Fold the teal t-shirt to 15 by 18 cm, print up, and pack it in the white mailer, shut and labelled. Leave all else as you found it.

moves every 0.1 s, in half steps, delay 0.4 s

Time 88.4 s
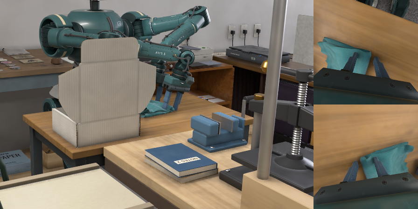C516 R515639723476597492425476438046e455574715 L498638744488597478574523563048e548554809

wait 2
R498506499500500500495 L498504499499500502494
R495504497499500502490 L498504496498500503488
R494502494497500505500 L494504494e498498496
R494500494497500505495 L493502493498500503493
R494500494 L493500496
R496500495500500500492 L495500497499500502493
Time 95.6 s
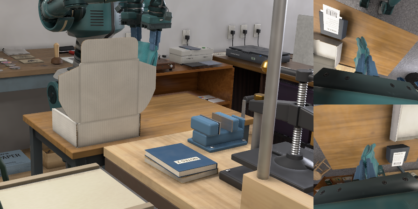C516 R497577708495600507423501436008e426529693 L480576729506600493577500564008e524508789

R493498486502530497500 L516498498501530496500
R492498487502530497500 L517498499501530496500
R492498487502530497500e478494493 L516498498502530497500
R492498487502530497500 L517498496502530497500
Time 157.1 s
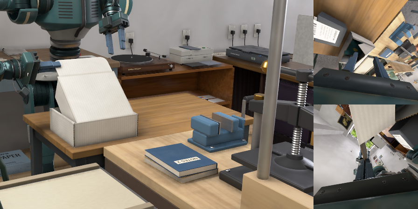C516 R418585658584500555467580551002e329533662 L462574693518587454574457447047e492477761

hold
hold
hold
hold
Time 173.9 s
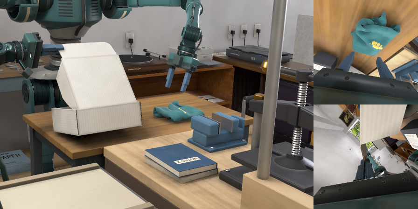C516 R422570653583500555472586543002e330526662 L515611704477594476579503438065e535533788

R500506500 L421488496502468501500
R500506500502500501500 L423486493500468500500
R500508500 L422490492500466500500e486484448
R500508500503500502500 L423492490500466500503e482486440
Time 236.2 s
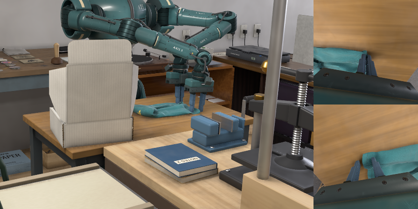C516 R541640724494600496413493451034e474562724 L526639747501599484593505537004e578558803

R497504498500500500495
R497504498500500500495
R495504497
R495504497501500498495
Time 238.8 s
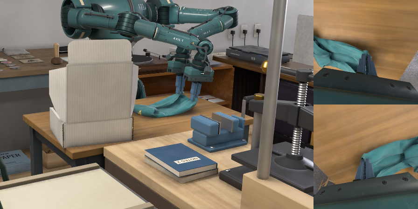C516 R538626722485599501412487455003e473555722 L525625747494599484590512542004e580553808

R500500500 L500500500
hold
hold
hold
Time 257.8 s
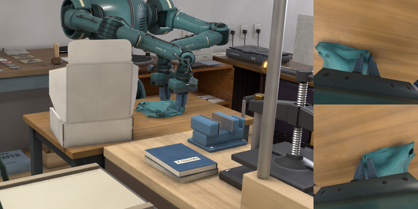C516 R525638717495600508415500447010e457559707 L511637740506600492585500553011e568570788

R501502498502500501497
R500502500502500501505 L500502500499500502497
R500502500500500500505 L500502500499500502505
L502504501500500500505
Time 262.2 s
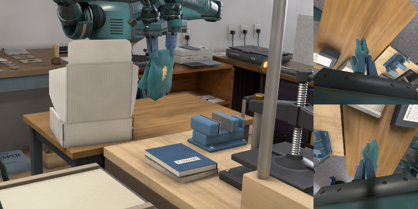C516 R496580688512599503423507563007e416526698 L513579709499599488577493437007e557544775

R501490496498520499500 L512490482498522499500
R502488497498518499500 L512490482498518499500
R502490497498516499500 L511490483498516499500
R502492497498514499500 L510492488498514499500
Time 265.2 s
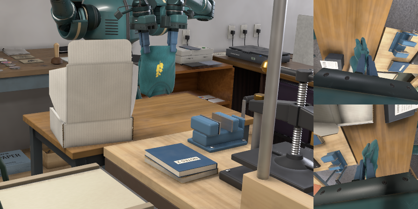C516 R487575679514599496449510586007e405521696 L509575693496599486550490414007e545542764

B505463487
B504462487
B505463487
B505464487
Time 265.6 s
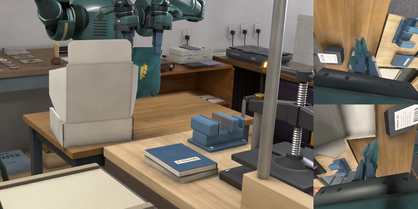C516 R471575669514599496453510587007e391521688 L494575681496599486547490412007e533542751

B505465487
B504468488
B504471489
B503474491
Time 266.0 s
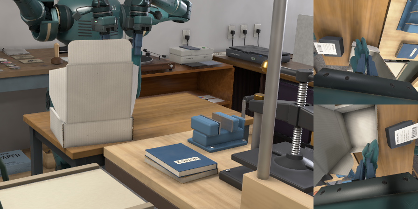C516 R453575658514599496456510589007e374521680 L477575669495599487544490411007e518542738

B503478493
B502483494
B502488495
L503500502500500500500 B501493497
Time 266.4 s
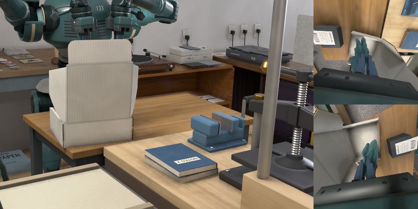C516 R438575649513599495459510591007e359521674 L462575660495599487541490409007e506542727

hold
L502500501
hold
hold
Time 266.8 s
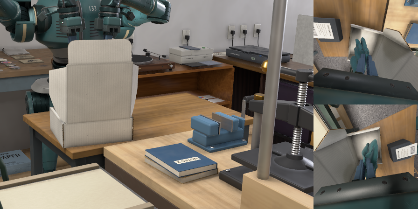C516 R431575645513599495460510591007e353521672 L456575656495599487540490409007e500542723

hold
hold
hold
hold
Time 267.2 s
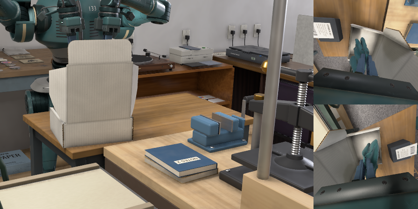C516 R432575646513599495460510591007e353521672 L456575656495599487540490409007e500542723

hold
hold
hold
hold
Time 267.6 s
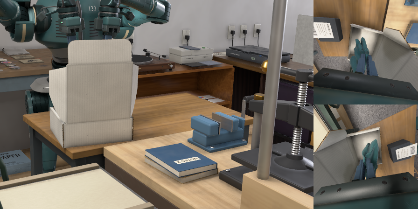C516 R432575646513599495460510591007e353521672 L456575656495599487540490409007e500542723

hold
hold
hold
R503508488491500496500 L503508488491502496500
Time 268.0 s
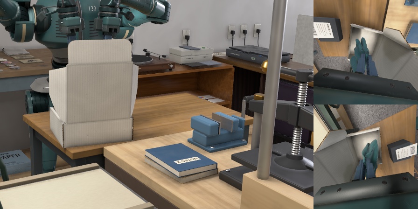C516 R432575646513599495460510591007e353521672 L456575656495599487540490409007e500542723

R508518477481502492500 L508516477481502492500
R509522472476502489500 L509522472478500490500
R509522472477500488500 L509522472478500490500
R507522474479500489500 L509522472478500490500
R509522475479500491500 L509522475479500491500
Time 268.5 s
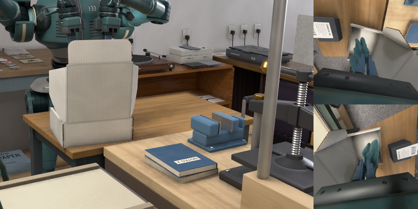C516 R432577644515598490460515591007e352522672 L456576654496598482539485409007e501543723

R509524475481500492500 L508522477479502491500
R509524475481500492500 L508524477482502491500
R508526477484500492500e498504499 L508524477484500492500
R508526477484502492500 L510526478484500492500
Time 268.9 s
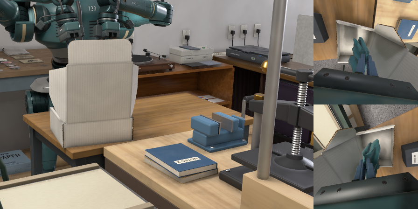C516 R434581638522594474463532587007e350524671 L458581648503594467538468413007e504546724

R510526478484500492500 L510526478483500494500
R510526478485500493500 L510526478484500495500
R509528475485500493500 L510528478485500493500
R511530476485500493500 L510530478485500493500e503508502
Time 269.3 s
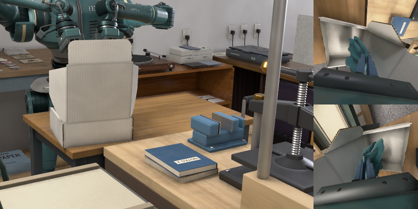C516 R436587633527589463465545582007e349525671 L460586643508589455535455418007e505549724

R511530479487500494500 L509530479487500494500e502510501
R509530482489502495500 L508528481489500495500
R505530484491502496500 L506530487492500497500
R504530491494500498500 L504530491494500498500
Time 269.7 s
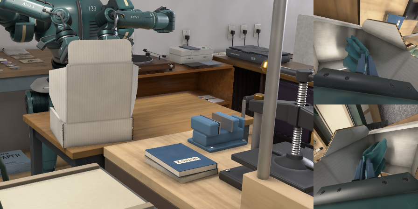C516 R438593628532583453467556576007e350528669 L462592638513583445532444424007e506552725

R501530496e506508494 L502532497
R500530500498500499500e506508494 L499532502
R498530503 L497530505
R496530507 L496528507
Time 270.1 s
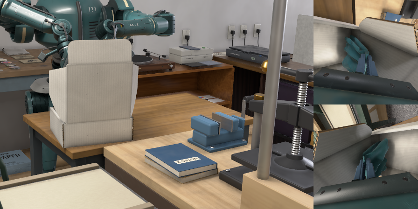C516 R440599624534578447469562572007e352532668 L464598635515578439531438428007e506556725

R494526513502500501500 L494524513
R491522521503500502500 L491522521504500501500
R486518529505500503500 L488520530508500503500
R482518536508500503500 L484518535509500504500
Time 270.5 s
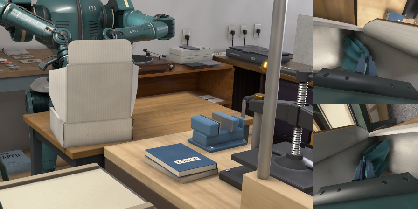C516 R439606624534577446469563571007e353534666 L463605635515577439531437429007e506559725

R482520536509500504500 L483520537509500504500
R484520535511500505500 L483520537511500505500
R485524533513500506500e502498501 L485524533511500505500
R488528530513500506500 L488528530511500505500
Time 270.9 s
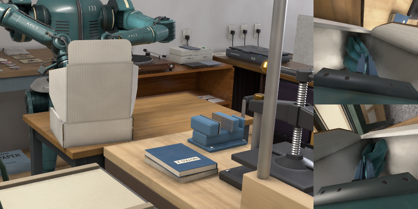C516 R437611629533579449468560573007e351536666 L461610640514580441532440426007e507560725

R489530528513500506500 L490532527513500506500
R488534526513500506500 L488532526515500507500
R489532524513500506500e499522494 L489532524515500507500
R489530524515500507500e494530494 L489532524513500506500
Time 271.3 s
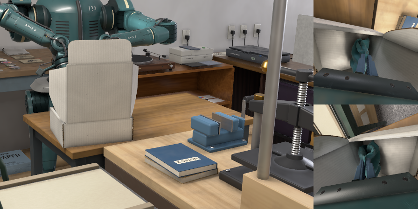C516 R434615637530585456466553578007e351536666 L458615647512585448534447422007e508563726

R490528522515500507500 L490528522513500506500
R490526520514500504500 L490526522514500504500
R491522521514500504500 L492522519514500504500
R491522521513500506500 L490522520513500506500
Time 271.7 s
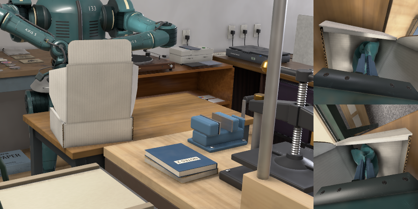C516 R432622643526590464464543583007e350540665 L456621653507590457536457417007e508566727

R492522519513500506500 L491522518515500507500
R492520519515500507500 L492522519515500507500
R492518516515500507500 L492520516515500507500
R492518516515500507500 L492518516515500507500
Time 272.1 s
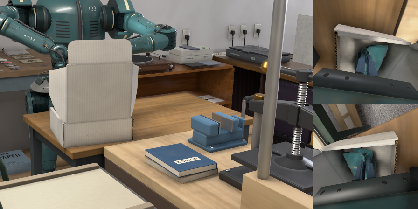C516 R430628647523594474463533587007e350543665 L454627657504594465537466413007e508569727

R492520516516500508500 L494518517516500508500
R493516515515500507500 L495516516516500505500
R496510509509500504500 L497510508509500504500
L498504503e500496500
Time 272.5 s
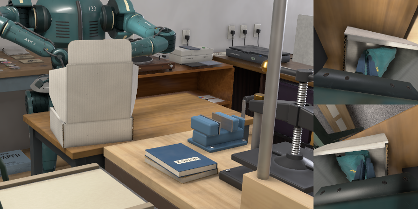C516 R428632651518597483461523589007e352545664 L452631661499597475539478411007e507571727

R500500500 L502502501502500501500
hold
hold
R500500500502500501510 L500500500500500500510
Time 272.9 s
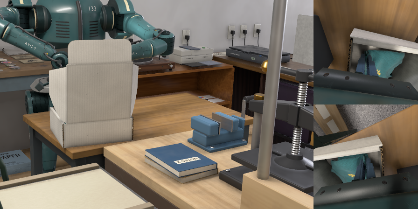C516 R427635653514599492461513591007e352547664 L451634663496599484539487409007e506572726

R500498500502500501517 L500500500500500500517
R501498498 L501498498502500501500
R501496498502500501504 L501496498
R501490498 L498490499
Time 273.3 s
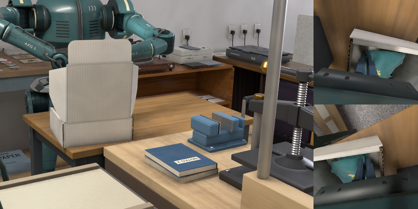C516 R427635653514599492461513591008e353547664 L451634664495599484539487409009e506572727

R501482498 L498482499503500499500
R500474500502500501500 L501472498
R500468500503500499503 L501466498502500501504
R500464500503500499500e495478504 L500464500
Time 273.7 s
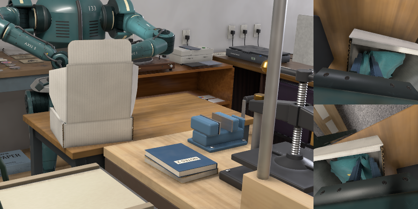C516 R427634653514599493461512591025e353547664 L451633663495599485539488409024e506572726

R499462497 L503462499502500501500
R496464495 L507464500
R493466493 L510468499
R492466490 L514468497
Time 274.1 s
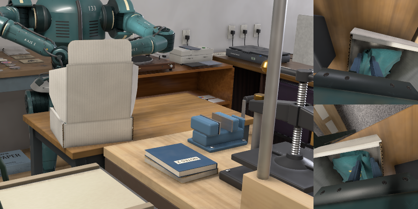C516 R427628653514599494461511591028e351543665 L451627663495599486539490409028e506568726

R494466487500500500503 L515466495500500500503
R496466483 L516466494
R496466481 L517464489498500499500
R497466479 L518466488
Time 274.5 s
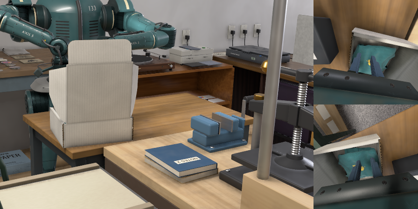C516 R426620652514599495461510591028e349540666 L453620663494599487539490409028e507565726

R497464479497500501500 L519466489
R498464477 L520464487498500499500
R498466477498500499500e497484505 L519466486e502474501
R498478484 L511478490498500499500
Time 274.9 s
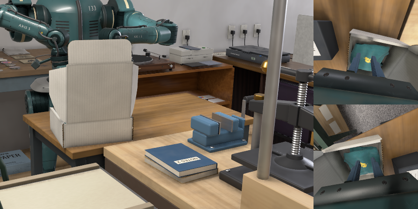C516 R425613648514599495461510591031e347538666 L456612661495599486539489409031e508561726

hold
hold
hold
hold
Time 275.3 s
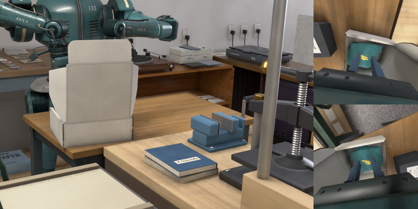C516 R425606643514599493461512591031e347535667 L460605659495599485539488409031e509557727

hold
R502502501
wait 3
R501518496500500507500 L497512501502500501503
R499536490500500514500 L494524501502500504500
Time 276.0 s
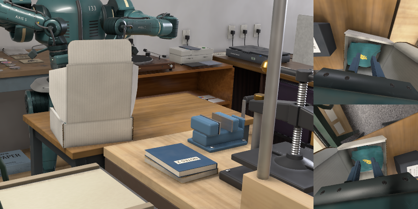C516 R425606643514599493461512591031e347535667 L460605659495599485539488409031e509557727

R500544488500502519500 L493534500502500504500
R499542490500502519500 L493538500502500504503
R498542492501500517500 L490542501501500506500
R498544492501500517500 L490546501503500507500
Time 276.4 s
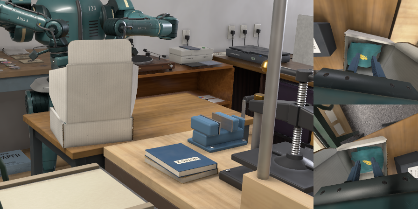C516 R425609642509599494460509591031e350536666 L460607659494599486539489409034e509559726

R498542492501500517500e544512498 L488548500503500507500
R497542493499502516500 L487550501503502507504
R498542496500502512500 L488548504503502507500
R498542496 L489546502503500507500
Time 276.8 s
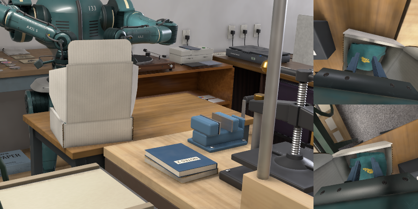C516 R424619640495600494460503592031e359540665 L458616659490599488540492409037e508564726

R499542494 L490544501503500507500
R498542496 L490542501503500507503
R499542497 L493534500502500504500
R499538497 L494528501501500503500
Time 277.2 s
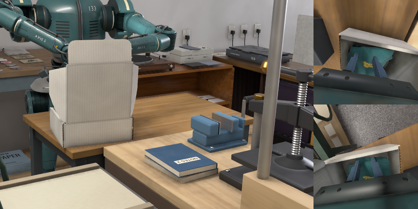C516 R424628639487599495461499592031e366544664 L455626659485598490539497408041e507570727

R500526500 L496516499
hold
hold
hold
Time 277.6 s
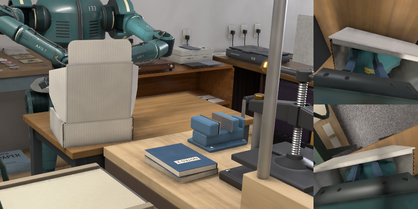C516 R424636638487599495461500592031e367550664 L454634659482598492539500408044e505575727

L500500500
hold
R498498499
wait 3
R500504500 L500502500
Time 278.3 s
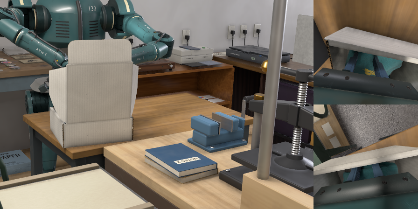C516 R424638638487599495461500592031e367550663 L453635659482598492539499408044e505575727

R500506500 L500506500
R500506500
hold
hold
hold
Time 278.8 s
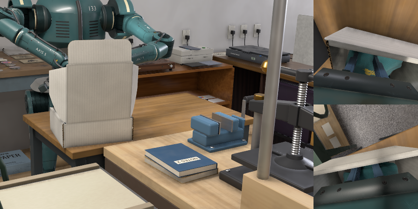C516 R423638638487599495461500592031e367550663 L453635659482598492539499408044e505576727

hold
R500502500e504496501 L500502500
R500504500e502496501 L500504500
R500504500e502496501
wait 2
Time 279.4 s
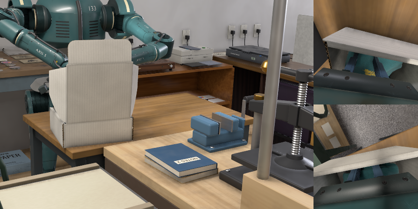C516 R423638638487599495461500592031e368550663 L453635659482598492539499408044e505576727

hold
R500502500 L500504500
R500506500 L500506500
L500506500502500501500
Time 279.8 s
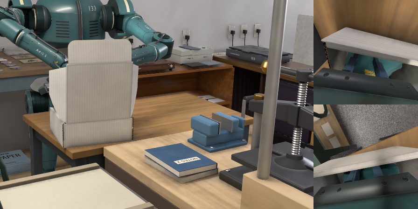C516 R423639638487599495461500592031e368550664 L453636659482598492539499408044e505576727

hold
hold
hold
R504502501
R508502503
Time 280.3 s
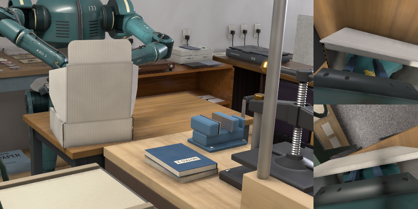C516 R423639638487599494461500592031e368550664 L453636659481598492539500408044e504576727

R513502506
R515502507
R515502507
R515502507
R513502506
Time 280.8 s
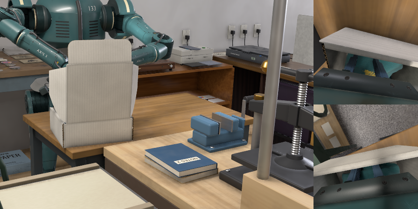C516 R424639639487599494461500592031e369550664 L453636659481598492539500408044e504577727

R509500504 L500500500
R504490501 L500492500
R500478500 L500482500500500500497e504484498
R496462502499500497500 L500468500
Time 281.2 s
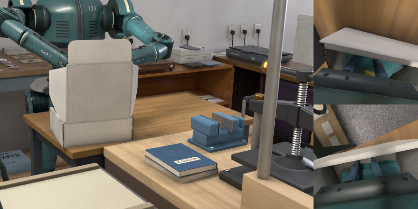C516 R427639640487599494461500592031e372551664 L453636659481598492539500408044e504577727

R495454504499500494500 L503458499
R495450504500500493500 L503454499
R497448505502500494500 L503452499
R498448506501500496500e478466505 L503452499
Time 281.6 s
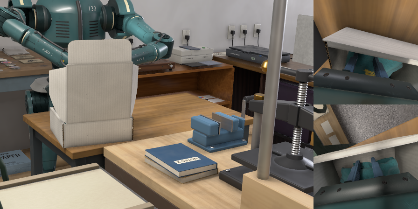C516 R428636640487599494461500592031e370548664 L453634659481598492539500408041e505574726

R498448506499500494500 L504450498500500500497
R500446507500498493500 L502450497499500494500
R501446506501498491500 L503448495498500489500
R501444506499500490500 L503448495499500487500
